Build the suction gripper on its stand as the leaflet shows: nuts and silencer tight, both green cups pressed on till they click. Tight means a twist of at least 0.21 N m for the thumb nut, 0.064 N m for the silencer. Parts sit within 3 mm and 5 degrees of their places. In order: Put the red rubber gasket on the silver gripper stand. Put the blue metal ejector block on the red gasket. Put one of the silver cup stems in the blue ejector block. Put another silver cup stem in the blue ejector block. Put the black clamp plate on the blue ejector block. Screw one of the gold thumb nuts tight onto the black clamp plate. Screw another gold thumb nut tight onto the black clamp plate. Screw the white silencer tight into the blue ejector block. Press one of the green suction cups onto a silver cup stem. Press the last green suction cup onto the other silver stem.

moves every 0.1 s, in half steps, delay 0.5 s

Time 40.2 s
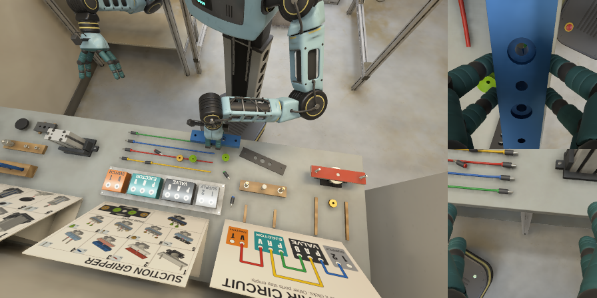C571 R382649377496574433400500506111t519434631i519566631m481566631r481434631e416645474 L491680323499600500517501599037t519526630i519473631m481473631r481526631e566638335

L645472446
L636472462499502497500e539236496
L636472476e499242506
L646470486
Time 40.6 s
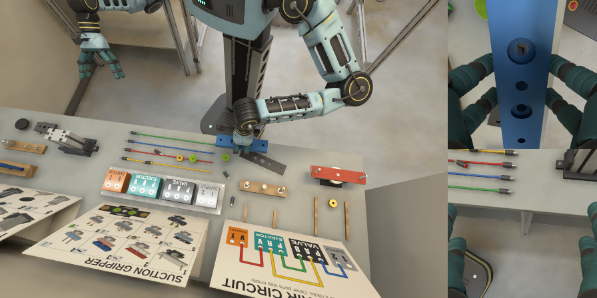C571 R382649377496574433400500506111t519434631i519566631m481566631r481434631e416645474 L518676312499600500517500599037t519526630i519473631m481473631r481526631e589622337

L658470494498496499500
L661474505
L656478505
L655482495498498499500
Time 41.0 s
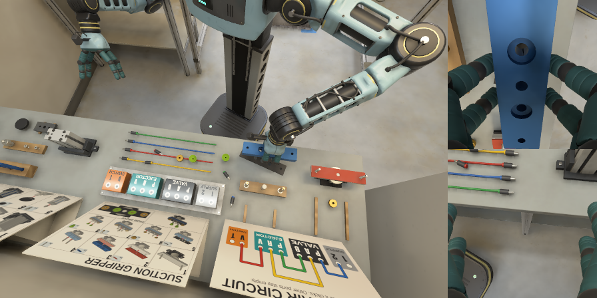C571 R382649377496574433400500507111t519434631i519566631m481566631r481434631e416645474 L538674307500600501519499598037t519526630i519473631m481473631r481526631e599583337

L638486484
L611488483
L575492488
L540494494
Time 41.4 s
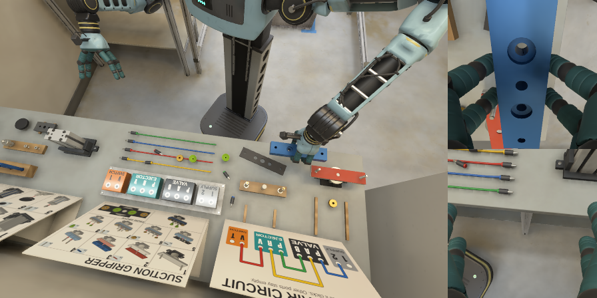C571 R382649377496574433400500506111t519434631i519566631m481566631r481434631e416645474 L564670306499600500518500598037t519526630i519473631m481473631r481526631e597559347

Lt500476491i500539481m500538482
hold
hold
hold
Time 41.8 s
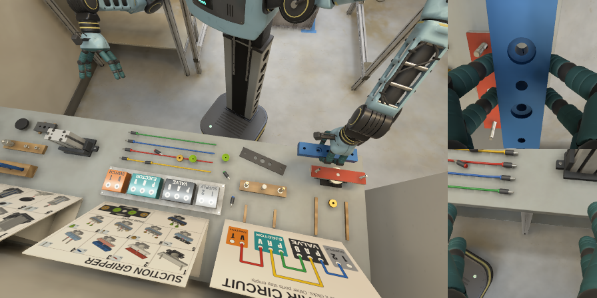C571 R382649377496574433400500506111t519434631i519566631m481566631r481434631e416645474 L585669303499600500518500598037t519526630i519473631m481473631r481526631e600557354

L500496504
L507498492
L523504469
L535508448498502499500
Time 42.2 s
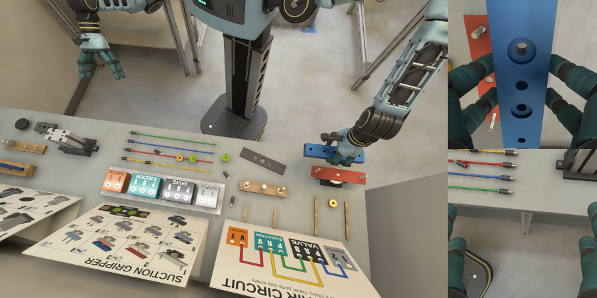C571 R382649377496574433400500507111t519434631i519566631m481566631r481434631e416645474 L586669303500600500518500598037t519526630i519473631m481473631r481526631e600558354

L543512437
L542514439
L537516447
L526516464
L514516483
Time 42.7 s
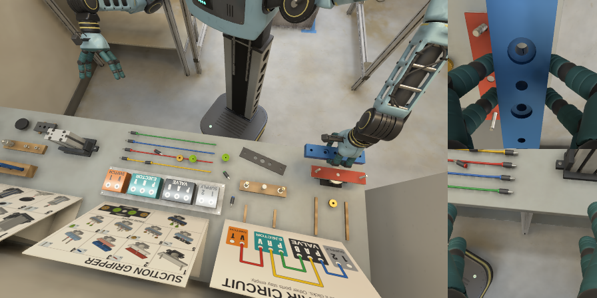C571 R382649377496574433400500507111t519434631i519566631m481566631r481434631e416645474 L588669300500600500518500598037t519526630i519473631m481473631r481526631e601561352

L505518496
L502520501
L501526503
L501532503
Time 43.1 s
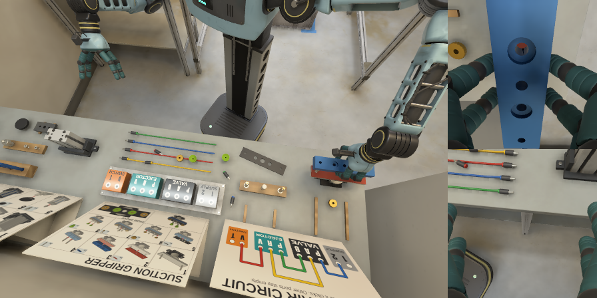C571 R382649377496574433400500507111t519434631i519566631m481566631r481434631e416645474 L595673288500600500519500598037t519526630i519473631m481473631r481526631e602569348

L499534502498502499500
L498532504
L498522504
L498510504
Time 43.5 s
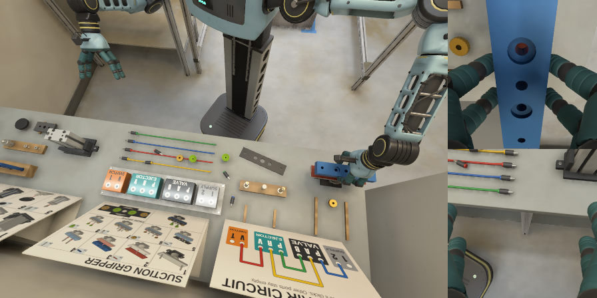C571 R382649377496574433400500507111t519434631i519566631m481566631r481434631e416645474 L596677288500600500519500598037t519526630i519473631m481473631r481526631e602572346

hold
hold
hold
hold
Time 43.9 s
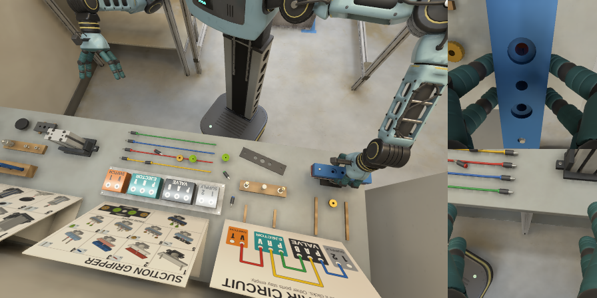C571 R382649377496574433400500507111t519434631i519566631m481566631r481434631e416645474 L596684288501600499519500598037t519526630i519473631m481473631r481526631e602576344

hold
L498494504
hold
hold
L498494504
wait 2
L498496504t500482494i500531487m500530488r500471488
Lt500494498i500511497m500511497r500490497
Lt500501500i500499500m500499500r500501500
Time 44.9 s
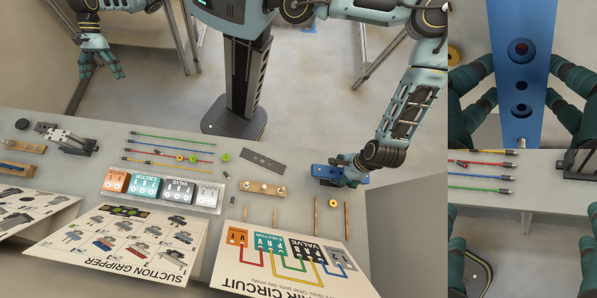C571 R382649377496574433400500507111t519434631i519566631m481566631r481434631e416645474 L596684288501600499519501598037t519526630i519473631m481473631r481526631e602576344

L498492504t500503500i500497500m500497500r500503500
L498474504t500504500i500495500m500495500r500504500
L499454502t500507501i500494500m500494500r500507500
L499440502
L499438502
L501446503t500501500i500499500r500502500
L500458504
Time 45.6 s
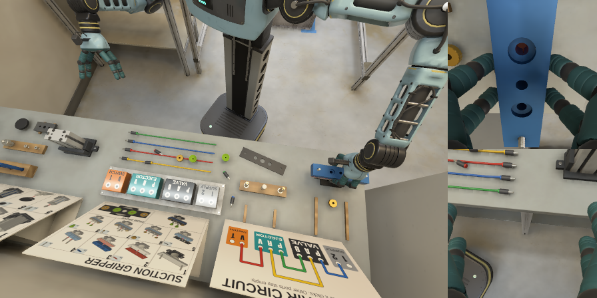C571 R382649377496574433400500507111t519434631i519566631m481566631r481434631e416645474 L596682288501600499519501598045t519530630i519469631m481469631r481530631e602576345

L500474504
hold
hold
hold
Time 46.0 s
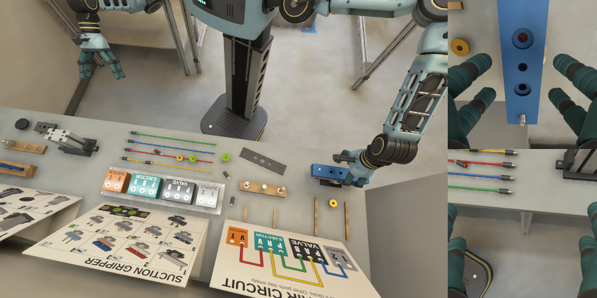C571 R382649377496574433400500507111t519434631i519566631m481566631r481434631e416645474 L596673288501600499519501598054t519535631i519465631m481465631r481535631e602570348

R501498503
R501490503e502494496 L501488503e496486495
R501474503e502478496 L501472503e496470495
R499454502e499460497 L499452502e496454498
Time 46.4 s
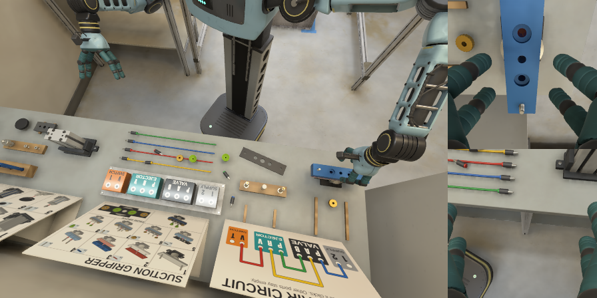C571 R382649377496574433400500507111t519434631i519566631m481566631r481434631e416645474 L596670288501600499519501598054t519535631i519465631m481465631r481535631e602568349

R499440502e495448497 L499440502e499444502
R500434504e493444496 L499434502e500442504
R500438504e496446498 L501438503e501444503
R501444503e500446500 L501444503e500446500
R501456503e505448503 L501456503e500452496
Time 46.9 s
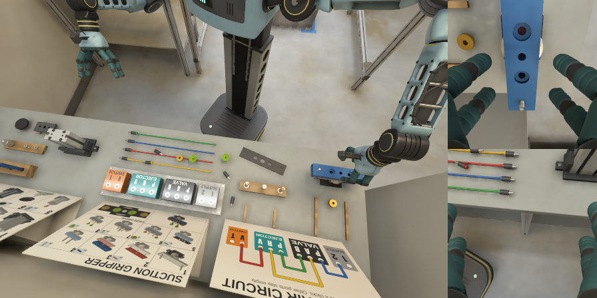C571 R382646377496574433400500507111t519434631i519566631m481566631r481434631e416642473 L596667288501600499519501598054t519535631i519465631m481465631r481535631e602564348

Re507462504 L501472503e500466496
hold
hold
R499498502
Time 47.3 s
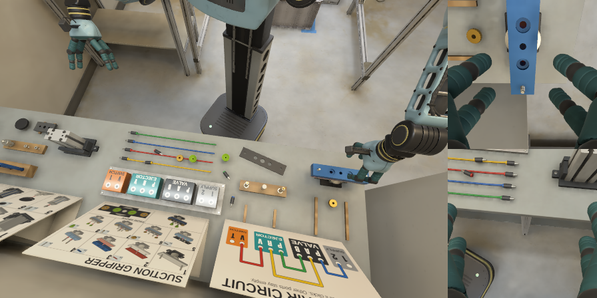C571 R382635377496574433400500507111t519434631i519566631m481566631r481434631e415633473 L596656288501600499519501598054t519535631i519465631m481465631r481535631e602554349

hold
hold
hold
L496500503
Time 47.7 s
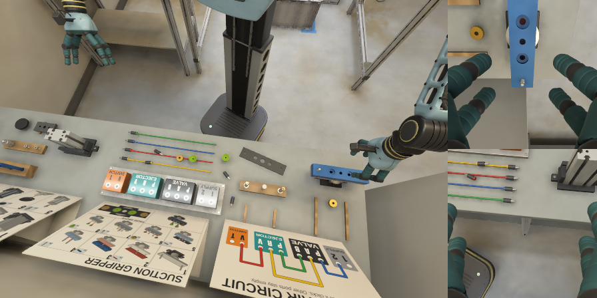C571 R382632377496574433400500507111t519434631i519566631m481566631r481434631e416628473 L596653288501600499519501598054t519535631i519465631m481465631r481535631e602550348

L482508504501502503500
L454522505504508505500
L415542506506514510500
L372558510509522514500
L330572520509526521500
L292574531508528527500
L265568544506526535500
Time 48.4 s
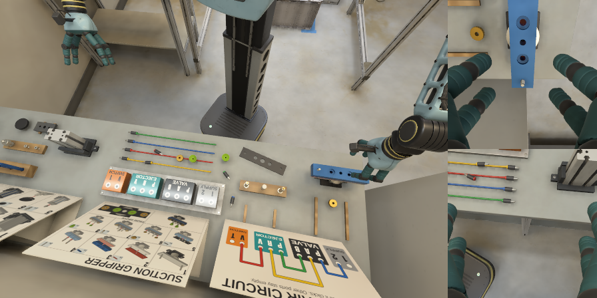C571 R382632377496574433400500507111t519434631i519566631m481566631r481434631e416628473 L593654288500600500521500598054t519535631i519465631m481465631r481535631e602551347

L245552556505520541500
R500498504 L241530563502510547500e475650487
L249502560501496553500e472662510
L279476551500480555500e470668538
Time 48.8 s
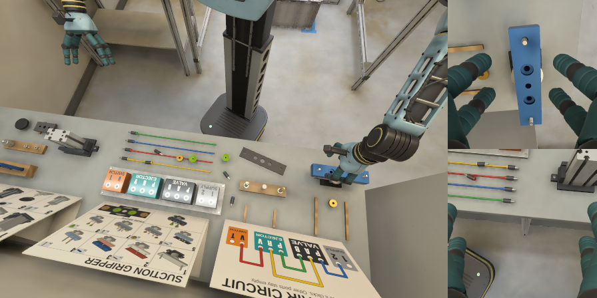C571 R382632377496574433400500507111t519434631i519566631m481566631r481434631e416628473 L567665290490599506534498594054t519535631i519465631m481465631r481535631e601564341

L317452531499464556500e468662564
L366440507499450552500e465650586
L418436483501436548500e463638607
L474444463503424540500e462620621
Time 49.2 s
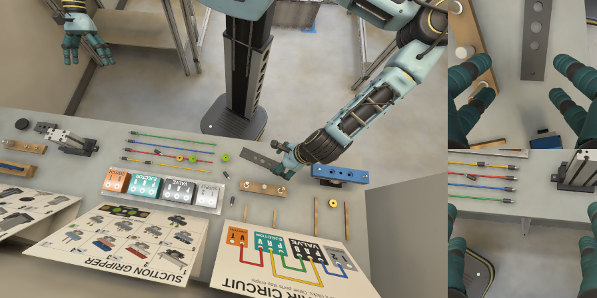C571 R382632377496574433400500507111t519434631i519566631m481566631r481434631e416628473 L524672300467594510542505591054t519535631i519465631m481465631r481535631e597589338

L524458452507418533500e460600629
L565476451509416525500e460580629
L593494459511420517500e461560622
L605506470510426510500e463542610
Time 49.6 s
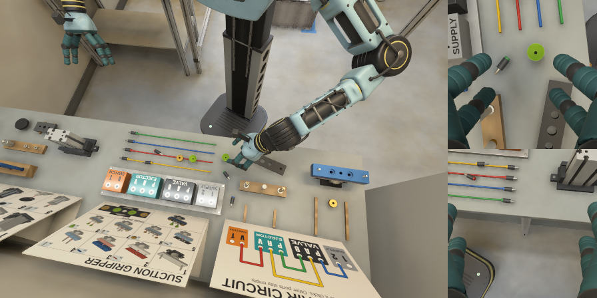C571 R382632377496574433400500507111t519434631i519566631m481566631r481434631e416628473 L499664303442582501520513597054t519535631i519465631m481465631r481535631e591614350

L604512481512436504500e469528592
L587514490509450500500e474518570
L562512495507466499500e482510547
L534508500
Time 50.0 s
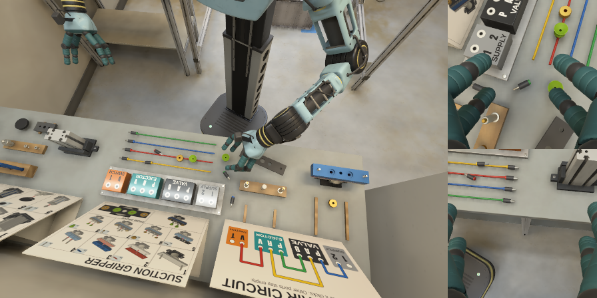C571 R382632377496574433400500506111t519434631i519566631m481566631r481434631e416628473 L505657294434570472467507594054t519535631i519465631m481465631r481535631e585629370

hold
hold
hold
hold
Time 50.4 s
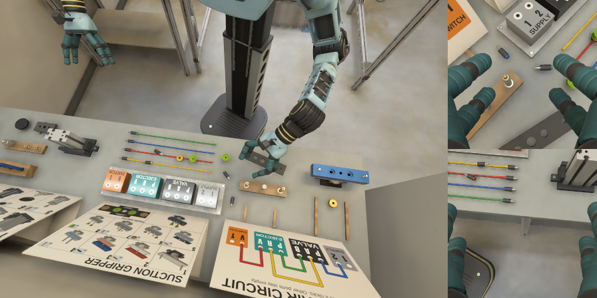C571 R382632378496574433400500507111t519434631i519566631m481566631r481434631e416628473 L519659291442570458441500581054t519535631i519465631m481465631r481535631e581633383

hold
hold
L502500501
hold
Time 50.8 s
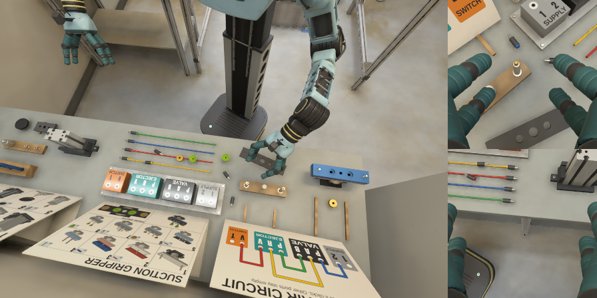C571 R382632377496574433400500507111t519434631i519566631m481566631r481434631e416628473 L522660290445571456437500578054t519535631i519465631m481465631r481535631e580633385

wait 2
L494530494t500495500i500505500m500509500r500491500
L485560485499498502500m500510500r500490500
L479584480t500495500i500505500m500505500r500495500
L477590479t500495500i500505500m500505500r500495500
L480578482t500495500i500505500
L483562489i500505500
L489536494i500505499m500505499r500496499
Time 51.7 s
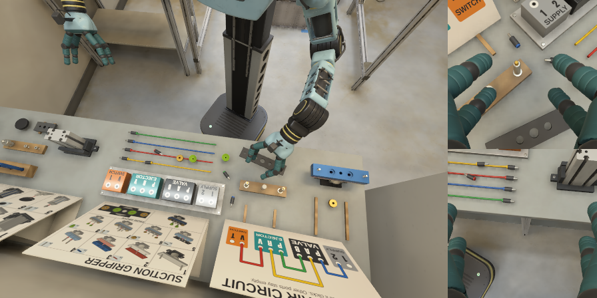C571 R382632378496574433400500507111t519434631i519566631m481566631r481434631e416628473 L521664289445571456437500578048t519532631i519468631m481470631r481530631e579634384

Lt500493498i500512497m500512497r500488497
Lt500498500i500503500m500504500r500497500
L502500501t500501501i500498501m500497501r500503501
Lr500506502
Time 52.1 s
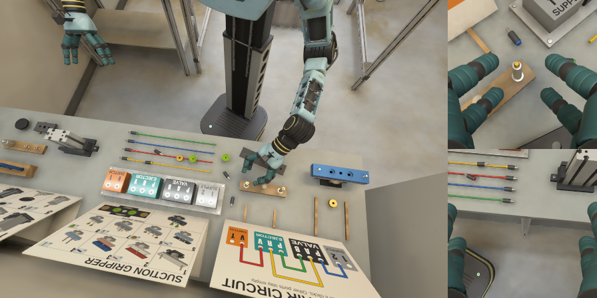C571 R382632377496574433400500507111t519434631i519566631m481566631r481434631e416628473 L517677286445570456437499578037t519526631i519473631m481474631r481526631e574636382

hold
L500502496
L497508485498500499500r500501500
L491514475
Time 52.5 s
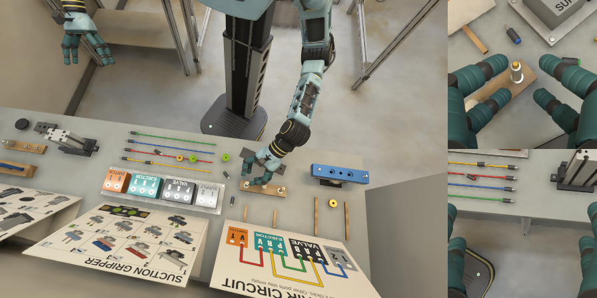C571 R382632377496574433400500507111t519434631i519566631m481566631r481434631e416628473 L516680286445570455437500577030t519524631i519477630m481479631r481522630e574636382

L487516473
L484514475
L481512481
L484510487
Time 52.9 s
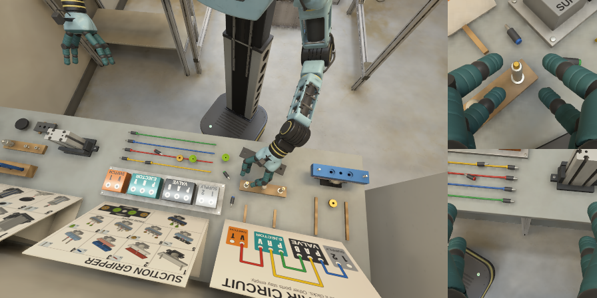C571 R382632378496574433400500507111t519434631i519566631m481566631r481434631e416628473 L516681284445570455437500578034t519525632i519475631m481475631r481525631e573637381

hold
L496502498
hold
hold
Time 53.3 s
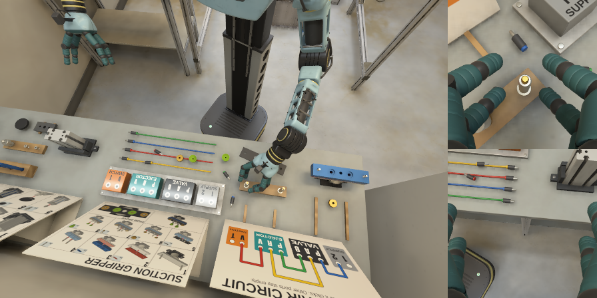C571 R382632377496574433400500507111t519434631i519566631m481566631r481434631e416628473 L513683280445570455437500578034t519525632i519475631m481475631r481525631e570637376

hold
L501498503t500487500i500512500m500512500r500488500
hold
Lt500488499i500512500m500512500r500488500
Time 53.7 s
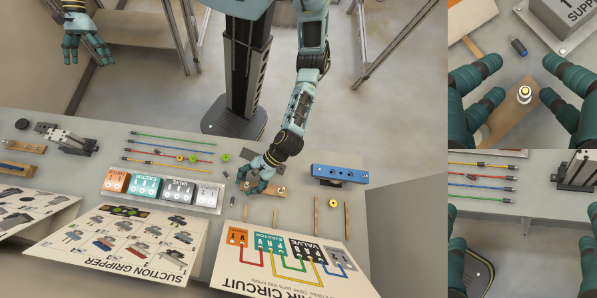C571 R382632377496574433400500507111t519434631i519566631m481566631r481434631e416628473 L512684279445570455437500578034t519525632i519475631m481475631r481525631e569638375

Li500506500r500494500
Lt500497499i500503499m500503499r500497499
Lt500494498i500507497m500508496r500492496
Lt500491496i500512494m500514493r500486493
Lm500513494r500487494
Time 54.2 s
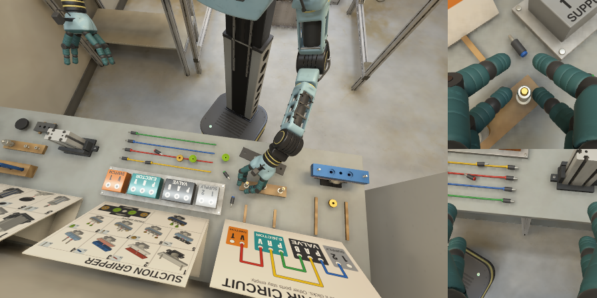C571 R382632377496574433400500507111t519434631i519566631m481566631r481434631e416628473 L512684279445570455437500578012t519513632i519485631m481485631r481515631e569638375

Lt500496498i500506497m500512495r500488495
Lt500498499i500504498m500511495
Li500505498
Lm500512495
